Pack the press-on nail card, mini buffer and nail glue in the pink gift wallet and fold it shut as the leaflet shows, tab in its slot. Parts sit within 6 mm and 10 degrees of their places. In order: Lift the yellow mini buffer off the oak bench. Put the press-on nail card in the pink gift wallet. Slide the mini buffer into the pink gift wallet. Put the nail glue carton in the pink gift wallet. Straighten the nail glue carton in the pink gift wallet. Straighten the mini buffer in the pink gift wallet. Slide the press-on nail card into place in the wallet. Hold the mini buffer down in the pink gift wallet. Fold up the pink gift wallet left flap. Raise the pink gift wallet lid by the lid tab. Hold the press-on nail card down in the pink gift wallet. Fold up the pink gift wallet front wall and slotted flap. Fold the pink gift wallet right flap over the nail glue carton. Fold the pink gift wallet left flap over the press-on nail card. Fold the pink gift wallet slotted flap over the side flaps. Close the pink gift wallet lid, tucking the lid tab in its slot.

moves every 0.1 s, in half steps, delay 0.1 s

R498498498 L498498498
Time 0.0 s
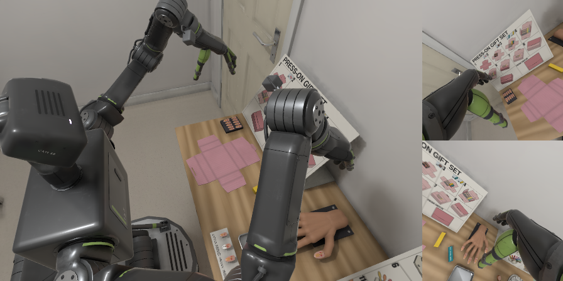C550 R550609324500600500596500527096t515488623i521606624m504606625r487607622l472604602e508607259 L499609408500600500404500473096t515512623i521394624m504394625r487393622l472396602e440614442

Lm500502500
Li498500500m500519499r500511501l500502501
Li496500500m500544485r500542494l502524507
Li495500500m502554462r502563467l506554496
Lm502540457r503550448l507560468
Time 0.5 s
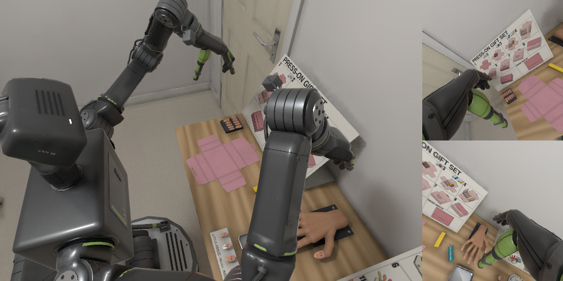C550 R550609324500600500596500527096t515488623i521606624m504606625r487607622l472604602e508607259 L499609408500600500404500473085t515512623i518395624m504429617r487424620l473412608e440614442

Li498500500m502517470l505537455
Ll501510466
Lm500501494l500500486
Lm500500495r500499495l500499494
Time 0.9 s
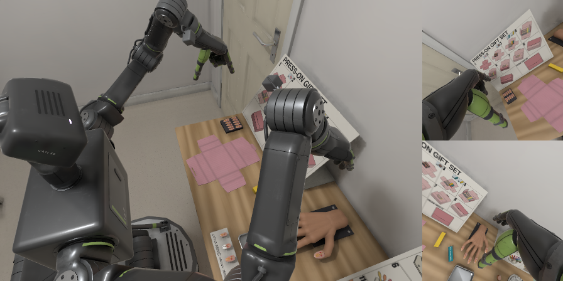C550 R550609324500600500596500527096t515488623i521606624m504606625r487607622l472604602e508607259 L499609408500600500404500473072t515512623i515395624m506457578r490461571l478462564e440614442

Rm500498500
Ri498500500m500481499r500489501l500498501 Lr500500498
Ri496500500m500456485r500458494l502476507 Lr500500499
Ri495500500m502446462r502437467l506446496
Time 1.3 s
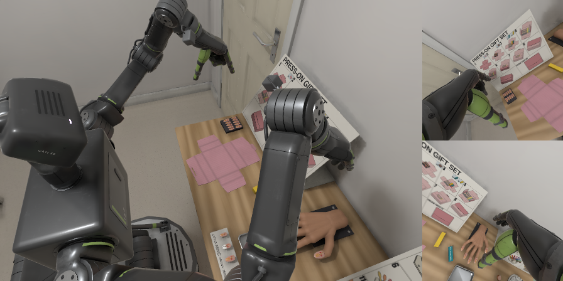C550 R550609324500600500596500527096t515488623i520606624m504593625r487599622l472602603e508607259 L499609408500600500404500473072t515512623i515394624m506457574r490460567l479461560e440614442

Rm502460457r503451448l507440468
Ri498500500m502483470l505463455
Rl501490465
Rm500499494l500500486
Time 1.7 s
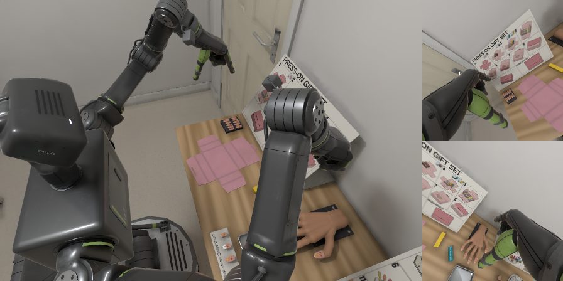C550 R550609324500600500596500527071t515488623i516605624m506544580r490540572l479538570e508607259 L499609408500600500404500473072t515512623i515394624m506457574r490460566l479461560e440614442

Rm500500495r500500495l500501495
R498492498l501501497 L498492498
R498480498l501500498e500482500 L498480498e500482500
R498464498l500500499e500466500 L498462498e500464500
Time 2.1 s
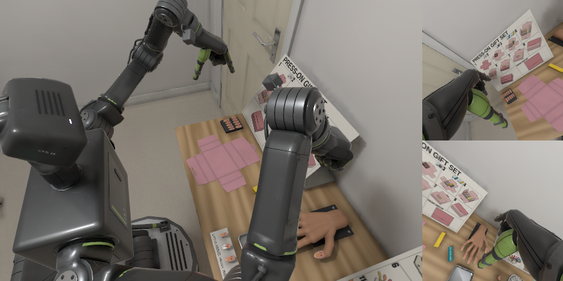C550 R550608324499600500596501527072t515488623i515606624m506543574r490540567l479539560e508606259 L499608408500600500404500473072t515512623i515394624m506457574r490460566l479461560e440614442

R498452498e500456502 L499450496e502456498
R499448496e499454504 L499448496e503454495
R499452496e498456502 L498454498e502458498
R498460498e500462500 L498462498e500464500
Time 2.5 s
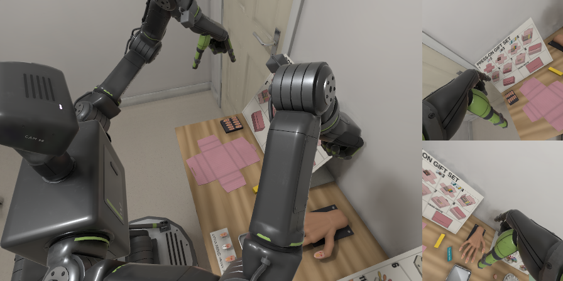C550 R550597324499600500596501527072t515488623i515606624m506543574r490540566l479539560e507597260 L499598408500600500404500473072t515512623i515394624m506457574r490460566l479461560e440604442

R498462498e502464500 L498462498e500464500
R498466498e502466498 L498466498e500466502
R498478498e503476495 L498478498e497476505
hold
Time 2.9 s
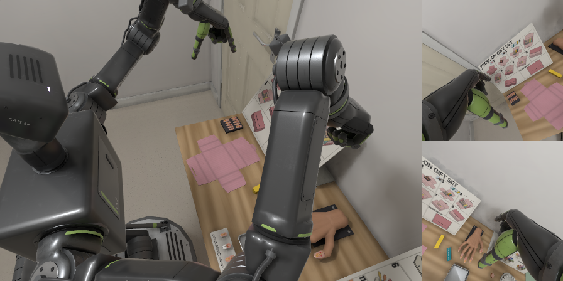C550 R550590324500600500596500527072t515488623i515606624m506543574r490540566l479539560e507589260 L499591408500600500404500473072t515512623i515394624m506457574r490460566l479461560e440596442

hold
hold
hold
hold
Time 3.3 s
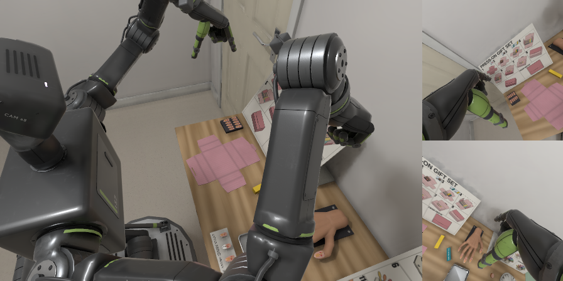C550 R550590324500600500596500527072t515488623i515606624m506543574r490540566l479539560e508588259 L499591408500600500404500473072t515512623i515394624m506457574r490460566l479461560e440595442

B497497505
B488489519
B478478537
B471471548
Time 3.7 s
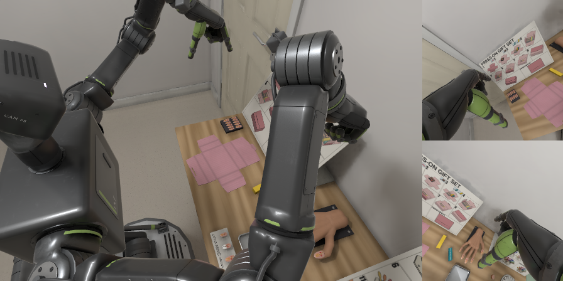C550 R548591327499600499595501531072t515488623i515606624m506543574r490540566l479539560e508588259 L494591409499600499405499469072t515512623i515394624m506457574r490460566l479461560e435595441

B469470549
B474475541
B485486524
hold
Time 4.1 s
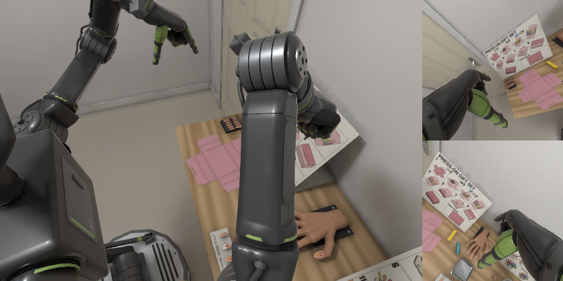C550 R536589327500600501590499543072t515488623i515606624m506543574r490540566l479539560e507588258 L471589401501600501410501457072t515512623i515394624m506457574r490460566l479461560e410595428

hold
hold
hold
hold
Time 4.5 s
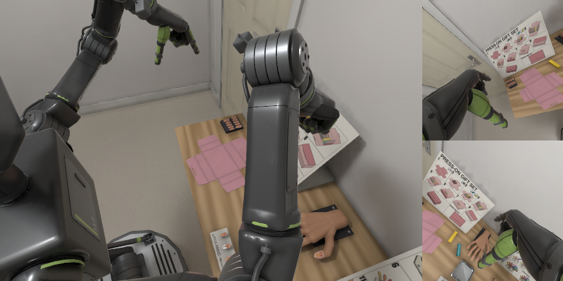C550 R538591331499600499590501544072t515488623i515606624m506543574r490540566l479539560e507588259 L473591405499600499410499456072t515512623i515394624m506457574r490460566l479461560e408595427

hold
R499498496
hold
hold
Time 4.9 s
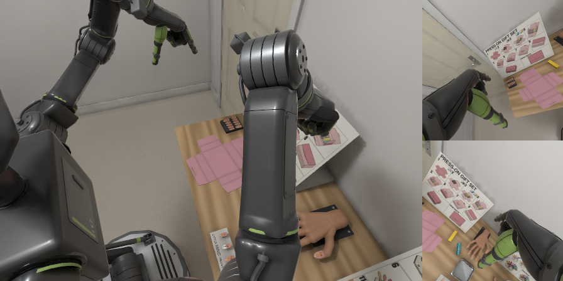C550 R537590329500600500590500544072t515488623i515606624m506543574r490540566l479539560e507588258 L472590403500600500410500456072t515512623i515394624m506457574r490460566l479461560e408595427

hold
hold
R496498499502500500500
R497500505506498501500
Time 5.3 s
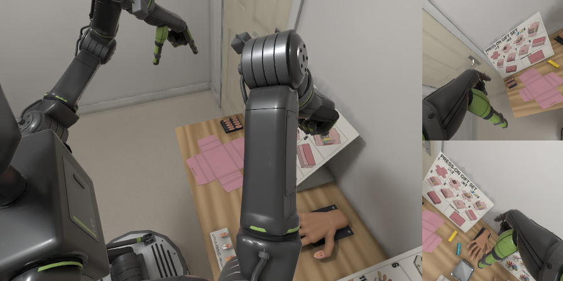C550 R537590329500600500590500544072t515488623i515606624m506543574r490540566l479539560e507588258 L472591403500600500410500456072t515512623i515394624m506457574r490460566l479461560e408595427

R496502513510496503500
R495502519515496504500e503508495
R491502525519496505500e503508492
R488502530523494509500e503508492
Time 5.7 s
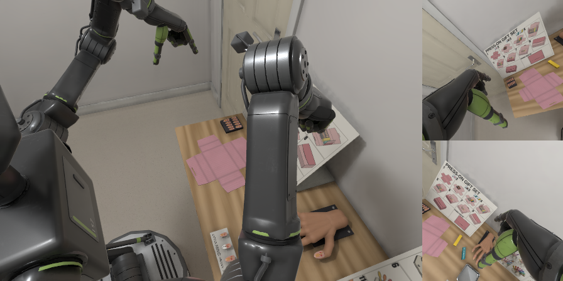C550 R536591333497600509589499546072t515488623i515606624m506543574r490540566l479539560e507589258 L472590403500600500410500456072t515512623i515394624m506457574r490460566l479461560e408595427

R487502534528492510500e505514491
R483500537530492514500e505516489
R477496541535492517500e504516487
R474492544539492519500e507522489
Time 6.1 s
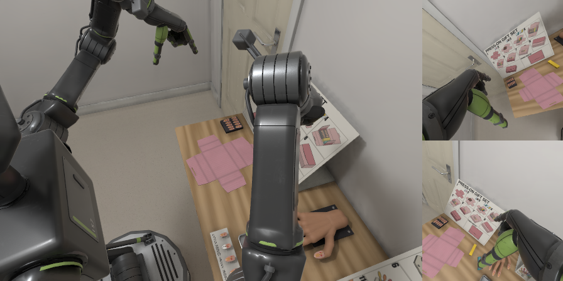C550 R532591343486595529586497550072t515488623i515606624m506543574r490540566l479539560e508592256 L472591403500600500410500456072t515512623i515394624m506457574r490460566l479461560e408595427

R469486543541492523500e506524485
R465480541546494530500e505524481
R463472537549494534500e505526481
R462464531550492538500e506530483
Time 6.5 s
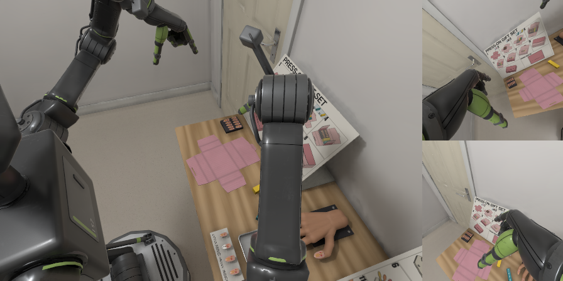C550 R525587354467576556584498554072t515488623i515606624m506543574r490540566l479539560e509596252 L472590403500600500410500456072t515512623i515394624m506457574r490460566l479461560e408595427

R461456526552494543500e503528477
R464448517553494549500e503528477
R471438506554494555500e503534479
R479432495557494561500e500530474
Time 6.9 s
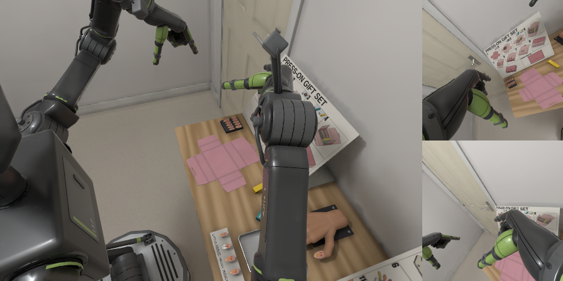C550 R516575360444534575581505558072t515488623i515606624m506543574r490540566l479539560e510602248 L472590403500600500410500456072t515512623i515394624m506457574r490460566l479461560e408595427

R492432483557496565500e501534476
R506428471556496569500e498534474
R519430459556494571500e499532476
R533438449555496575500e496532474
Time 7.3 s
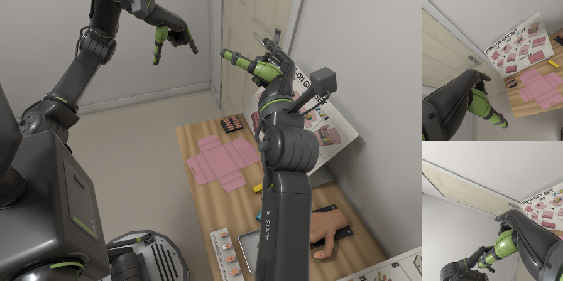C550 R515558355440471574573519566072t515488623i515606624m506543574r490540566l479539560e510609242 L472591403500600500410500457072t515512623i515394624m506457574r490460566l479461560e408595426

R546442439556494581500e497532476
R556460438557490589500
R563468441560482599500
R571492458560470613500
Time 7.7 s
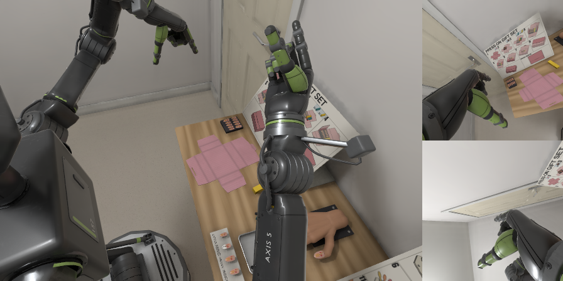C550 R528545342476415547551530581072t515488623i515606624m506543574r490540566l479539560e510615237 L472590403500600500410500456072t515512623i515394624m506457574r490460566l479461560e408595427

R574510484557460623500e506516525
R567528515553452624500e507506539
R550544542549450619500e509500551
R534560560542452615500e508498557
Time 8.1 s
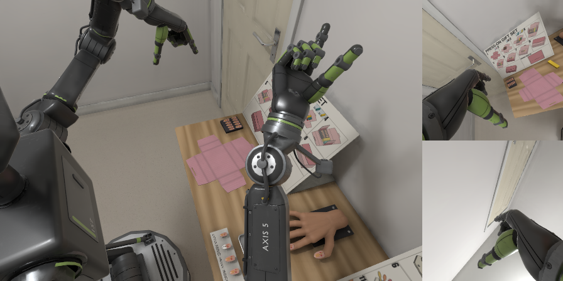C550 R548550342560422514490511599072t515488623i515606624m506543574r490540566l479539560e511619245 L472590403500600500410500456072t515512623i515394624m506457574r490460566l479461560e408595427

R520572572538456614500e506494558
R504580576536460612500e505490554
R492598574530468613500e503492548
R487614566526478614500e500498544
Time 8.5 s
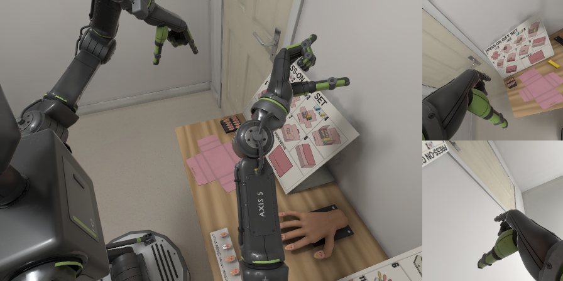C550 R552572359596490527471467590072t515488623i515606624m506543574r490540566l479539560e512618256 L472591403500600500410500456072t515512623i515394624m506457574r490460566l479461560e408596426

R487620550521490608500e499498536
R492638531514502603500e499504522
R493636511511514595500e498510518
R493628495505524584500e498512514
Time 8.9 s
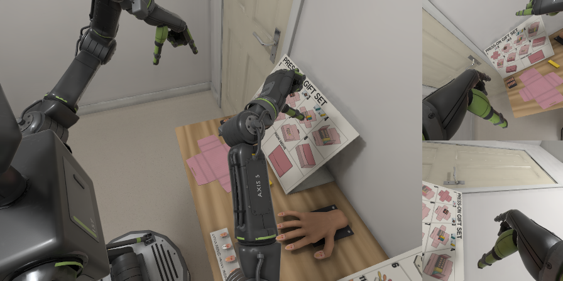C550 R549600367581551530502446584072t515488623i515606624m506543574r490540566l479539560e511618261 L472591403500600500410500456072t515512623i515394624m506457574r490460566l479461560e408595427

R492620485502528574500e499506508
R491616477501532568500e499512506
R490604471500536561500e499512506
R488590471499534553500e499510506
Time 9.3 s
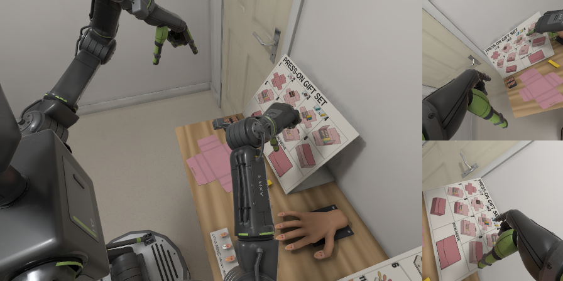C550 R546628363547587517548459578072t515488623i515606624m506543574r490540566l479539560e511621263 L472591403500600500410500456072t515512623i515394624m506457574r490460566l479461560e408595427

R486580470496534547500e499508506
R484570470496532541500e499508506
R484558474496528533500e499506506
R486548474496526527500e500500502
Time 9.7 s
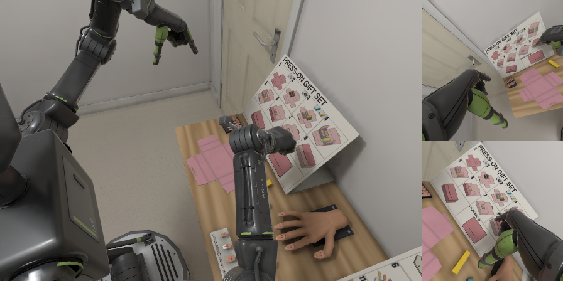C550 R542646357518598506576483562072t515488623i515606624m506543574r490540566l479539560e511623264 L472590403500600500410500456072t515512623i515394624m506457574r490460566l479461560e408595427

R487538478495522523500
R489530479496518517500
R490520485498514512500
R492512489497510508500
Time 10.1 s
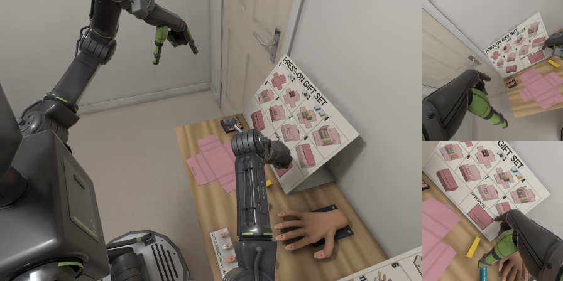C550 R539655352503600501587497550072t515488623i515606624m506543574r490540566l479539560e511625264 L472590403500600500410500456072t515512623i515394624m506457574r490460566l479461560e408595426

R495506495e500494502
hold
R500496498500500500500
hold
